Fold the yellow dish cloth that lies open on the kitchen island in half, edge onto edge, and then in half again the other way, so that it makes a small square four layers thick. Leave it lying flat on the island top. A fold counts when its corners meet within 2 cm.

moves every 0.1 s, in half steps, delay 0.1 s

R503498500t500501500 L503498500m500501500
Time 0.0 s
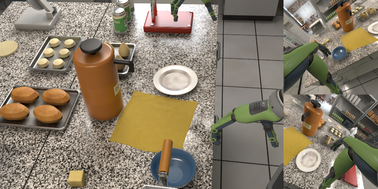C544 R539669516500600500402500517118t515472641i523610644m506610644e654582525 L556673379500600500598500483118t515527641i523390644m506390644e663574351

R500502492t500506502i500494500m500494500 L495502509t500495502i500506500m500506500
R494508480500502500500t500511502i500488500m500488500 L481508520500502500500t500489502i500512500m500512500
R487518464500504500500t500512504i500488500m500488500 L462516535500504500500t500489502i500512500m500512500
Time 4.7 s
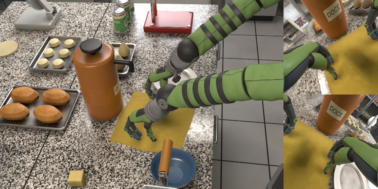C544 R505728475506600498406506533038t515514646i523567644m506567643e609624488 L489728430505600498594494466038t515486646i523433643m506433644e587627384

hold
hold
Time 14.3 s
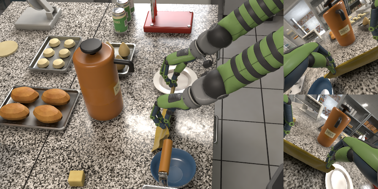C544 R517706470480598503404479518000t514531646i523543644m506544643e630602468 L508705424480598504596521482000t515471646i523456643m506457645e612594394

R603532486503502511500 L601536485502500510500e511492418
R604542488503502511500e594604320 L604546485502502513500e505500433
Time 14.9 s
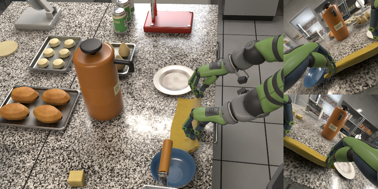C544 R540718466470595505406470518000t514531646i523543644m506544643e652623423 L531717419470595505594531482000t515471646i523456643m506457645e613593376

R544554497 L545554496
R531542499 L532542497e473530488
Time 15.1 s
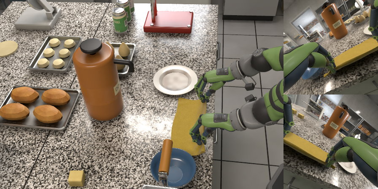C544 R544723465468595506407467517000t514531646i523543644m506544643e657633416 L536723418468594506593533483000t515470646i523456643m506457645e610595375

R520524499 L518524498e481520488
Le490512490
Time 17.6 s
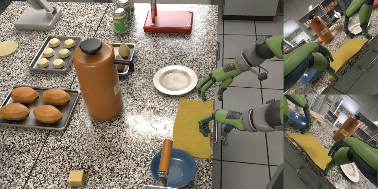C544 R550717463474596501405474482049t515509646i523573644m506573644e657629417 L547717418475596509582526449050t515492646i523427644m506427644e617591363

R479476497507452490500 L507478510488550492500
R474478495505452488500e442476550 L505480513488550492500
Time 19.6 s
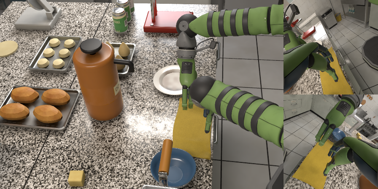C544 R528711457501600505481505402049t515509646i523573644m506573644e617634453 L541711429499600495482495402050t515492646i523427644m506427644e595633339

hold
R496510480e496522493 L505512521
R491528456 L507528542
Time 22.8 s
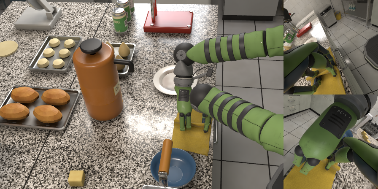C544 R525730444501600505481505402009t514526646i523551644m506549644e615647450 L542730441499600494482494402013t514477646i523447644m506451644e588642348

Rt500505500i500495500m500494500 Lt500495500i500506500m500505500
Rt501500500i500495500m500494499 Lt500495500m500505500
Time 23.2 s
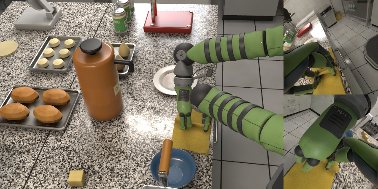C544 R525730444501600505481505402003t515527646i523546644m507544645e615647450 L542729441499600494482494402006t514475646i523453644m506456645e588642348

Rt500506500i499497498m499497498 Li500504499m500502499
Rt500512500i498496497m499496498 Lt501494500i499503498m500503498
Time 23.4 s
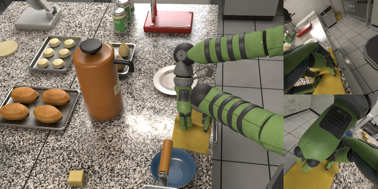C544 R525729444501600505481505402003t515526646i524544645m507543645e615647450 L542729441499600495482495402005t515476646i523455644m506457645e588642348

Rt501515500i498494496m500495497 Lt501489500i498504497m500505497
Lt501485500i498506497
Li498506497
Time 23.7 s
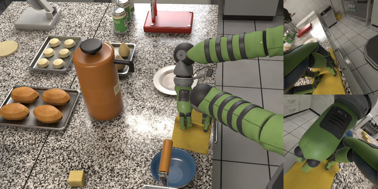C544 R525730444501600505481505402002t515527646i523545644m506543644e615647450 L542729441499600495482494402003t515475646i523457643m507457645e588642348

R500494500 L503496497
R498478493 L500480494m499506497e504502490
R494454478497500500500 L495456485500500500500
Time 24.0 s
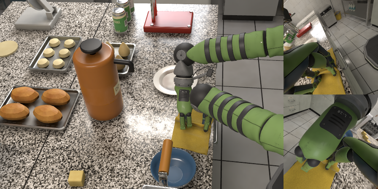C544 R525729444501600505481505402002t515527647i524545644m506543644e615647450 L542729441499600494482494402003t515475647i522457643m507457645e588642348

R487426461496500502500 L491426472499500501500
R483408445493498502500 L487408458496500502500
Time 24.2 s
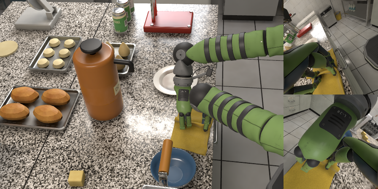C544 R524727443501600505481505402001t515528647i524545644m507544644e615646450 L541727440499600495482495402002t515474647i522457643m506457645e589642347

R479402437490500502500 L481400444493500502500
R475402430487500502500 L476404431492500500500
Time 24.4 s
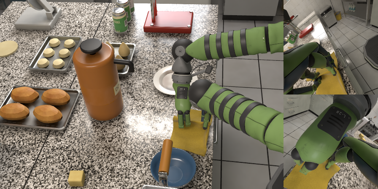C544 R523721438501600503481503402001t515528647i524545644m507544644e615644450 L540720437499600494482494402002t515474647i522457643m506457645e591638345

R473408423486500503500 L473410423492500500500
R475420424486500503500 L475422424492500500500
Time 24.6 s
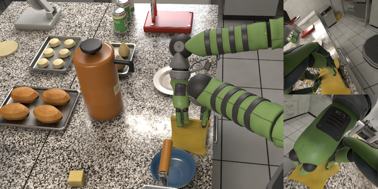C544 R520713433500600501481501402001t515528647i524545644m507544644e615642452 L538713432498600492482492402002t515474647i522457643m506457645e593634344

R479436434486500503500 L478436436493502502500
R486458457 L486456454
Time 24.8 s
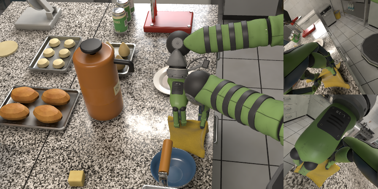C544 R518706426499600497481497402001t515528647i524545644m507544644e613642455 L536706425498599490482490402002t515474647i522457643m506457645e595630342

R492476476493500502500 L492476473496500502500
hold
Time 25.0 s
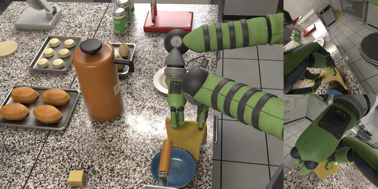C544 R516702421499600494481494402001t515528647i524545644m507544644e612642457 L534702420497599488481488402002t515474647i522457643m506457645e597628341

hold
L503498503499500499500
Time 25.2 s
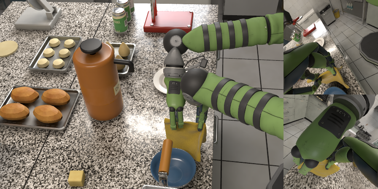C544 R515701420499600493481493402001t515528647i524545644m507544644e612643458 L533701419497599488482487403002t515474647i522457643m506457645e597628341

hold
hold
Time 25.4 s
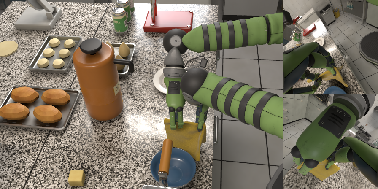C544 R515701420499600492481492402001t515528647i524545644m507544644e612643458 L533701419497599487482487403002t515474647i522457643m506457645e597628341

hold
hold
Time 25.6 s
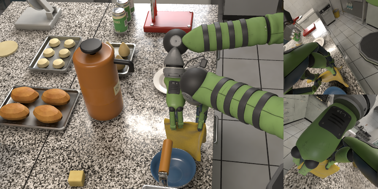C544 R515701420499600492481492402001t515528647i524545644m507544644e612643458 L533701419498599487481487403002t515474647i522457643m506457645e597628341

hold
hold
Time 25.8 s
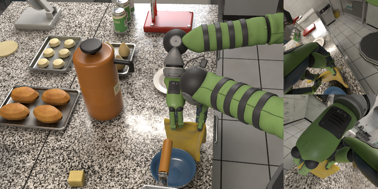C544 R515701420498600492481492402001t515528647i524545644m507544644e612643458 L533701419498599487481487403002t515474647i522457643m506457645e597628341

hold
hold
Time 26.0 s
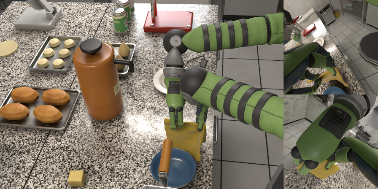C544 R515701420498600492481492402001t515528647i524545644m507544644e612643458 L533701419498599487481487403002t515474647i522457643m506457645e597628341

hold
hold
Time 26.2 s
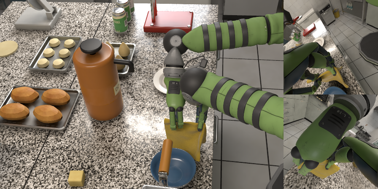C544 R515701420498600492481492402001t515528647i524545644m507544644e612643458 L533701419498599487481487403002t515474647i522457643m506457645e597628341

hold
hold
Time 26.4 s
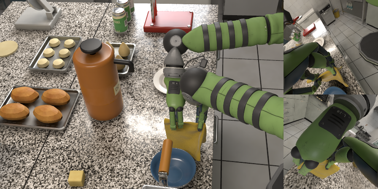C544 R515701420498600492481492402001t515528647i524545644m507544644e612643458 L533701419498599487481487403002t515474647i522457643m506457645e597628341

hold
hold
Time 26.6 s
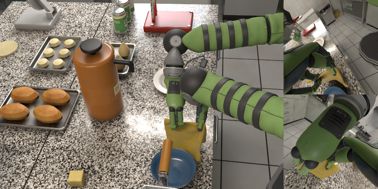C544 R515701420498600492481492402001t515528647i524545644m507544644e612643458 L533701419498599487481487403002t515474647i522457643m506457645e597628341

hold
hold
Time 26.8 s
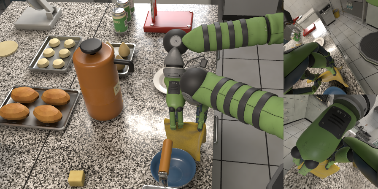C544 R515701420498600492481492402001t515528647i524545644m507544644e612643458 L533701419498599487481487403002t515474647i522457643m506457645e597628341

hold
hold
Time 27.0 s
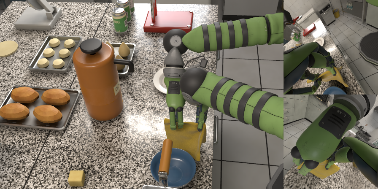C544 R515701420498600492481492402001t515528647i524545644m507544644e612643458 L533701419498599487481487403002t515474647i522457643m506457645e597628341

hold
hold
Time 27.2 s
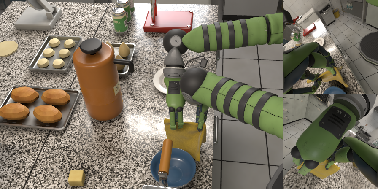C544 R515701420498600492481492402001t515528647i524545644m507544644e612643458 L533701419498599487481487403002t515474647i522457643m506457645e597628341

hold
R506520520496500502500 L506520520496500502500
R510538539493500502500e504504490 L510538542493500502500e478516526
R515546569489500503500 L515546574489500503500e468516549
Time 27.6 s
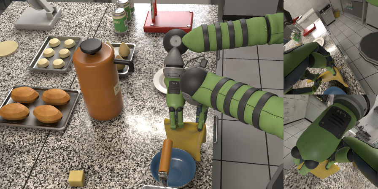C544 R515701420498600492481492402001t515528647i524545644m507544644e612643457 L533701419498599487482487403002t515474647i522457643m506457645e597628341

R517540593487500502500 L518538596487500502500
R521532610486500503500 L521532610486500503500
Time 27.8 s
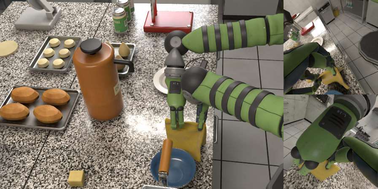C544 R516705424498599489481489402001t515528647i524545644m507544644e613642456 L534705424497599484482484403002t515474647i522457643m506457645e595629344

R524532615485500502500 L522534614483500503500
R522542611482500502500t501513499 L522542611482500505500
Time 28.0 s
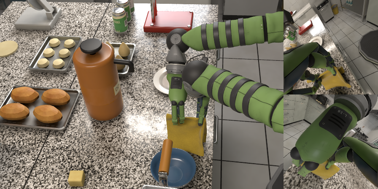C544 R517708432497599485481485403001t515528647i524545644m507544645e613640456 L535708432497598480482480404002t515474647i522457643m506457645e592629351

R521550604482500502500 L521550604482500505500
R519562594482500502500 L519560594482500505500
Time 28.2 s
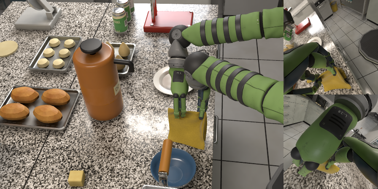C544 R519711441496598481482480404001t515528647i524545644m507544645e612638459 L537711440496597475482475405002t515474647i522457643m506457645e589629359

R517564581483500503500m499494497e470530543 L517566581483500503500
R514564567485500502500 L514562567485500505500
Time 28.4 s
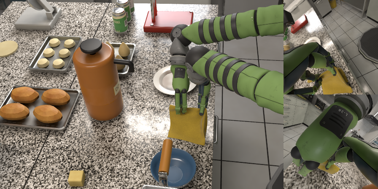C544 R521716448495597475482475405001t515528646i524545644m507544645e611639462 L539716448495595470482470406002t515474647i522457643m506457645e587630367

R510556551487500502500 L512554552486500503500
R508542535 L508542535
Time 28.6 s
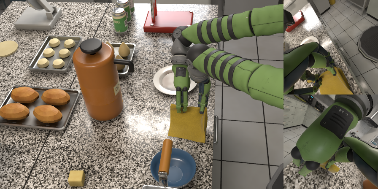C544 R522721454494595471482470406001t515528646i524545644m506544645e609641466 L540721454494594466483465408002t515474647i522457643m506457645e585632375

R506528522 L506528522
R506516511 L506516511
